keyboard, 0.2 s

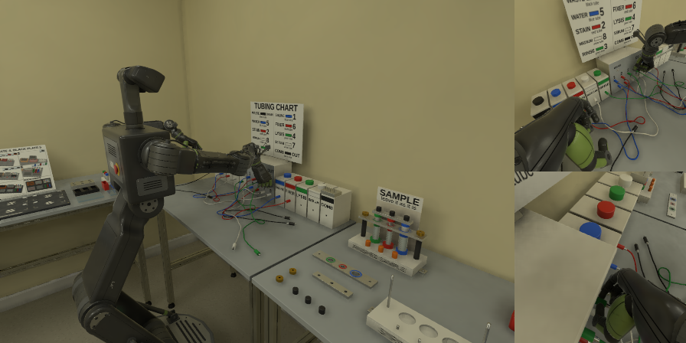R 37 502 1435, 1 85 53, 60 42 -68, 1, tips 16 35 106, 18 58 108, 7 46 62, -10 43 55, -22 42 50. L -375 375 1587, 18 90 -40, -91 0 -40, 17, tips 17 -24 106, 17 -69 108, 6 -44 74, -10 -40 66, -22 -39 59. Base. Camera 1445, 0 28 96, 100 1 0

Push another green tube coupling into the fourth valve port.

R> f1 x1 L> x1
